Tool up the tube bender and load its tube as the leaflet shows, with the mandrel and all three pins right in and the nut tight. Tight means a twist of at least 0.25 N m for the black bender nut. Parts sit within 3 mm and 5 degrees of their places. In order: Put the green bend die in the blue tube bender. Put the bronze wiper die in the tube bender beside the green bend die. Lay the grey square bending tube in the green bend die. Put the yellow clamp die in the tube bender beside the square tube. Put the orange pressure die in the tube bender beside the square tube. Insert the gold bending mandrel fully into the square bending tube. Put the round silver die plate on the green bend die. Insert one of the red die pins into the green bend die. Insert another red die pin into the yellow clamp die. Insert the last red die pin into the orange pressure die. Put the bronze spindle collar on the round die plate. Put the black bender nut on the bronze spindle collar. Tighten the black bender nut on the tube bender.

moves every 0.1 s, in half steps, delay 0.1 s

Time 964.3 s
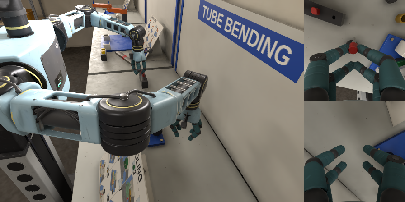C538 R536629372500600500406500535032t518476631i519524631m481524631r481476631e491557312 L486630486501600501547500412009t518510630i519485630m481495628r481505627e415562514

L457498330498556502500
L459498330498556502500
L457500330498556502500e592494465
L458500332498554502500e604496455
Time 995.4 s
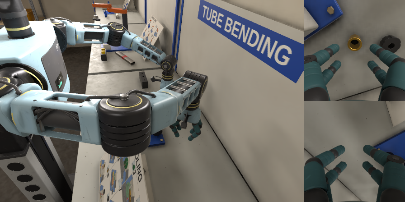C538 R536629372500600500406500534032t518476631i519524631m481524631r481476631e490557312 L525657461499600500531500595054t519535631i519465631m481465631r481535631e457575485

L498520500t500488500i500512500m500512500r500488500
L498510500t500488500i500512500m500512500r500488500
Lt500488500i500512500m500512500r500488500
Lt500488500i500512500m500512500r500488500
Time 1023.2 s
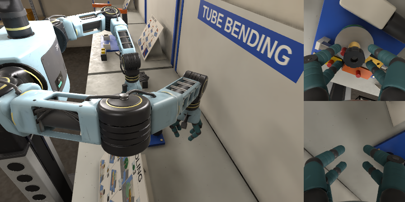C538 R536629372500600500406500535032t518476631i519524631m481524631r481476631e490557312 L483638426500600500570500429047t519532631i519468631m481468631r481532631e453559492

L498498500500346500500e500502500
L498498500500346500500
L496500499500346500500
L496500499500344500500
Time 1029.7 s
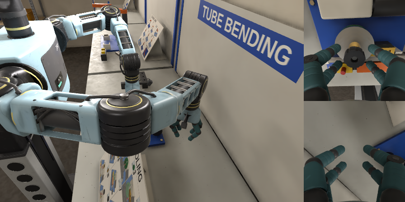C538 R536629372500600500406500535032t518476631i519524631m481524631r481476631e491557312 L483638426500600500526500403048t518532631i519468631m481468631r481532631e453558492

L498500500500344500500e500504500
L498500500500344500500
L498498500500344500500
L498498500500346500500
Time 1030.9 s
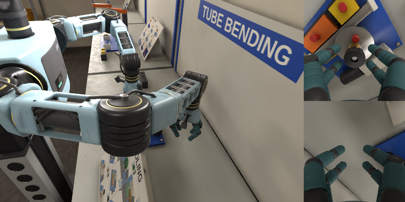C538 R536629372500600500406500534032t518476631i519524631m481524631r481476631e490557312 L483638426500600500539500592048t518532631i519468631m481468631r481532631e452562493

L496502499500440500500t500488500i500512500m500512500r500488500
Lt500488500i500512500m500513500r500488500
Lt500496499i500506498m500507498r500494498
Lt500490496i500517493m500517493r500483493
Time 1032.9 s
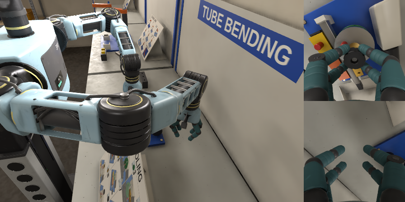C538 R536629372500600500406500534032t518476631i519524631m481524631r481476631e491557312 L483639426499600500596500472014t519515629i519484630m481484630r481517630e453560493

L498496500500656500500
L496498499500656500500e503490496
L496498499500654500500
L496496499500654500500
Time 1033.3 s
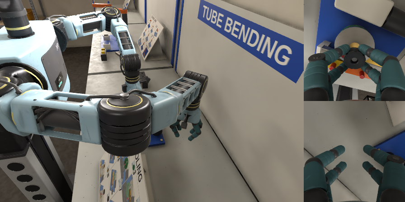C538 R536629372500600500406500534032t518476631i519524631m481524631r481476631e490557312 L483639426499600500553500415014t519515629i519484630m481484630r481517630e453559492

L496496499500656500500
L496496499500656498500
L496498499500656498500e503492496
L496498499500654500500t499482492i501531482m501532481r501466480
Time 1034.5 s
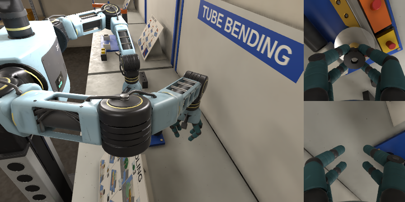C538 R536629372500600500406500534032t518476631i519524631m481524631r481476631e490557312 L483639426501600500410500544014t519514629i519484630m481484630r481517630e453556491

L498496502500604500500t500496499i500507498m500507498r500492498
L498494502500550500500t500501500i500499500m500499500r500501500
L498494500500476500500t500503500i500497500m500497500r500503500e503494496
L498496500500416500500t500505500i500495500m500495500r500505500
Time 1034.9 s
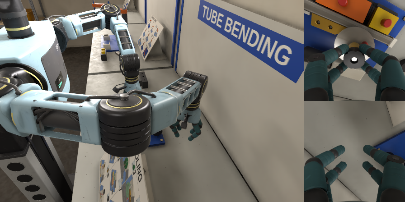C538 R536629372500600500406500535032t518476631i519524631m481524631r481476631e490557312 L483639426500600500444500583017t520516630i519482630m481482631r481518630e453556492

L498498500500376500500t499515501i500486500m500486500r500514500
L498500500500358500500t499517501i500485500r500514500
L498500500500354500500t499510501i500491500m500491500r500509500e500504502
L498498500500352500500m500497500r500503500
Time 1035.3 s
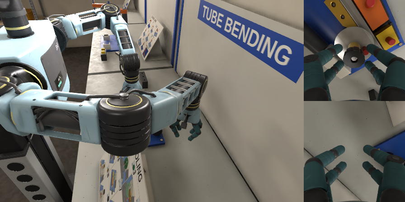C538 R536629372500600500406500534032t518476631i519524631m481524631r481476631e491557312 L483639426500600500407500536046t519532631i519469631m481470631r481531631e453556491

L498498500500352500500
L498498500500350500500
L498500500500350500500e500502502
L498500500500350500500
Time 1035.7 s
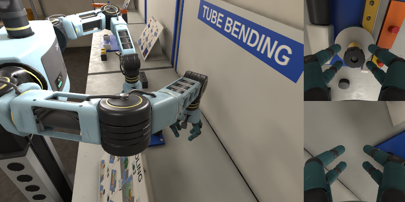C538 R536629372500600500406500534032t518476631i519524631m481524631r481476631e491557312 L483639426500600500409500458048t519532631i519468631m481468631r481532631e453557491

L498500500500350500500
L496498499500350500500
L496498499500350500500
L498498500500352498500e500502500
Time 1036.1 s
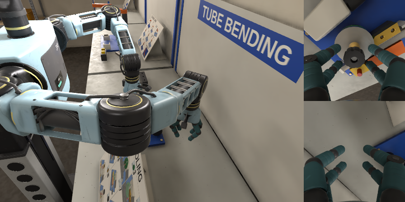C538 R536629372500600500406500535032t518476631i519524631m481524631r481476631e491557312 L483639426499600500467500406048t519532631i519468631m481468631r481532631e453557492

L498500500500352498500
L498500500500352500500
L498500500500350500500
L498498500500350500500e500504500
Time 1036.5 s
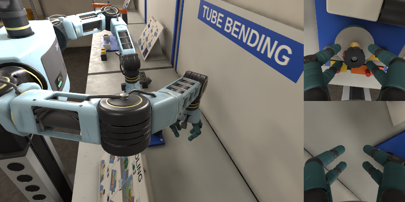C538 R536629372500600500406500534032t518476631i519524631m481524631r481476631e491557312 L483639426500600500544500410048t519532631i519468631m481468631r481532631e453558492

L498500500500350500500
L498498500500350500500
L498500500500350500500
L498500500500350500500e500506500
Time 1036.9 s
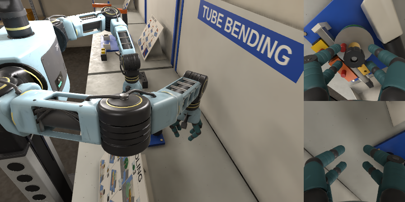C538 R536629372500600500406500534032t518476631i519524631m481524631r481476631e491557312 L483639426500600500595500470048t519532631i519468631m481468631r481532631e453559492

L498500500500352500500
L498498500500362500500t500493500i500507500m500507500r500493500
L498500500500400500500t500488500i500512500m500512500r500488500
L498500500500442500500t500488500m500512500
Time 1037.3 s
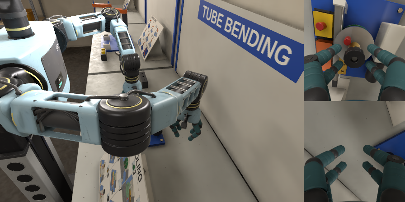C538 R536629372500600500406500534032t518476631i519524631m481524631r481476631e490557312 L483639426500600500589500545041t519529631i519471631m481471631r481529631e453560493

Lt500488500i500511500m500512500r500489500
Lt500497499i500505499m500505499r500495499
Lt500490496i500516494m500516494r500484494
Lt500482491i500528486m500528485r500473486
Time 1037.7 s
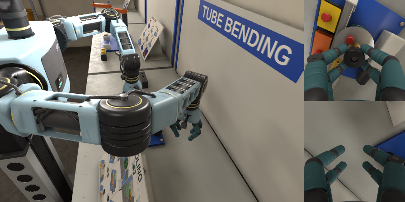C538 R536629372500600500406500535032t518476631i519524631m481524631r481476631e490557312 L483639426500600500580500559021t519519631i519481631m481481631r481519631e453561493

L498500500t500484493i500524489m500525488r500476489
Lt500486494i500521490m500522489r500478490
L498498500500510500500t499487495m500522490
L498498500500548500500i500521490
L498498500500592500500e503494496
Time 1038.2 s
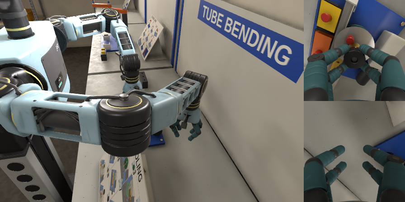C538 R536629372500600500406500534032t518476631i519524631m481524631r481476631e490557312 L483639426500600500581500559016t519516629i519483629m481484630r481517629e453561493

L498498500500626500500
L498498500500642500500t499486494i500523489m500524488r500477489
L498498500500648500500t499484493i500526487m500527486r500473487e502488498
L498498500500650500500t499481491i500529484m500530483r500470484
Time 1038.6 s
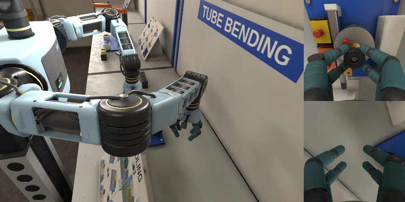C538 R536629372500600500406500534032t518476631i519524631m481524631r481476631e490557312 L483639426500600500600500508016t519516629i519484629m481484630r481517629e453560492

L498498500500650500500i500531483m500531482r500469483
L498498500500650500500
L498498500500650500500
L498498500500650498500e503492496
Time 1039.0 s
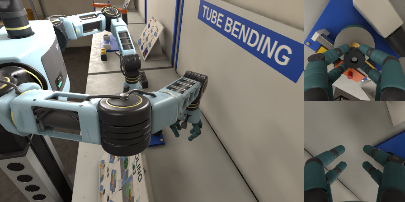C538 R536629372500600500406500535032t518476631i519524631m481524631r481476631e491557312 L483639426499600500575501434015t519516629i519484629m481484630r481516629e453559492

L498498500500650498500
L498498500498650500500
L498498500500648500500
L498498500500644500500
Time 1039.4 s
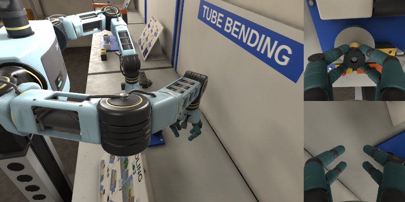C538 R536629372500600500406500535032t518476631i519524631m481524631r481476631e491557312 L483639426500600501505501400015t519516629i519484629m481484630r481516629e453558492

L498498500500624500500
L498498500500604500500e500492500
L498498500500588500500t499487495i500523489m500523489r500477489
L498498500500580500500t499486495i500525488m500524488r500475488
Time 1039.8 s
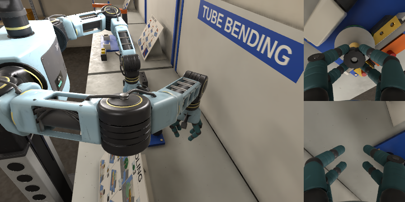C538 R536629372500600500406500534032t518476631i519524631m481524631r481476631e491557312 L483639426500600501440500420015t519515629i519484629m481485630r481516629e454558491

L496498499500578500500t499484493i500528485m500527485r500472485
L496498497500574500500t498482492i500532482m500529483r500469482
L496498497500562500500i501532481
L498498498500480500500t497483491i500531482
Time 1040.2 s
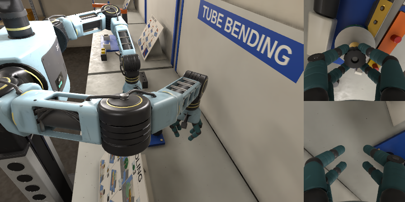C538 R536629372500600500406500534032t518476631i519524631m481524631r481476631e490557312 L483639427500600501413500451014t521514629i519484630m481487629r481516629e453557491

Lr500470483
hold
hold
hold
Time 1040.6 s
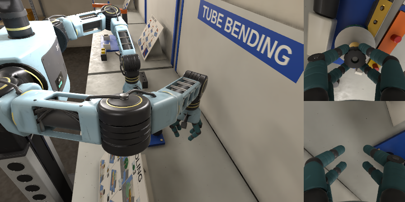C538 R536629372500600500406500534032t518476631i519524631m481524631r481476631e490557312 L483639427500600500416500446014t521515629i519484629m481487629r481515629e453557492

Lt499490496i500517493m500515493r500485493
L498494498t500500501i500499500m500499500r500499500
L498484498t500502500i500498500m500498500r500502500
L498472498t500504500i500496500m500497500r500504500
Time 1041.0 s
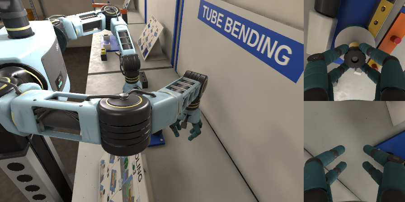C538 R536629372500600500406500535032t518476631i519524631m481524631r481476631e490557312 L483639427500600500417500444018t522516630i519482630m481485630r481516630e453557492

L498444498t499508500i500494500m500491500r500508500
L498420498t499510501i500492501m500489501r500509501
L498402500t498507501i500494501m500489501r500508501e485452506
L498398500t498503501i500497501m500495501r500504501
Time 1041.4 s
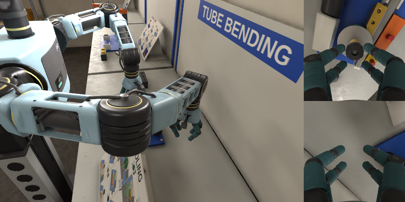C538 R536629372500600500406500535032t518476631i519524631m481524631r481476631e490557312 L483631426500600500417500444034t521525630i519475631m481476630r481524630e452555493

L498414502
L498436500
L496462499
hold
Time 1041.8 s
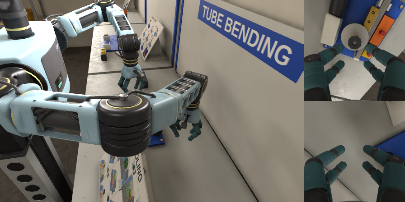C538 R536629372500600500406500535032t518476631i519524631m481524631r481476631e490557312 L483618426500600500418501443037t519527631i519473631m481472631r481527631e450548494

L498492500
hold
hold
hold
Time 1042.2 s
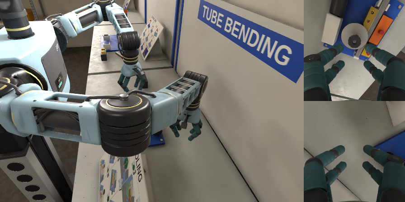C538 R536629372500600500406500534032t518476631i519524631m481524631r481476631e490557312 L483616426500600500418500443037t519527631i519473631m481472631r481527631e449547494

hold
hold
hold
hold
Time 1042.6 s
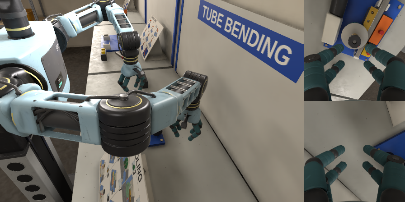C538 R536629372500600500406500534032t518476631i519524631m481524631r481476631e490557312 L483616426500600500418500443037t519527631i519473631m481472631r481527631e449547494

hold
hold
hold
hold
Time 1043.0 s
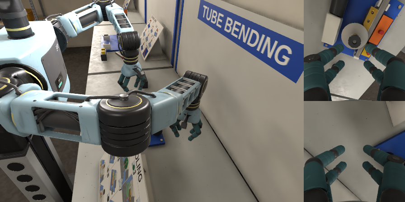C538 R536629372500600500406500534032t518476631i519524631m481524631r481476631e490557312 L483616426500600500418500443037t519527631i519473631m481472631r481527631e449547493

done
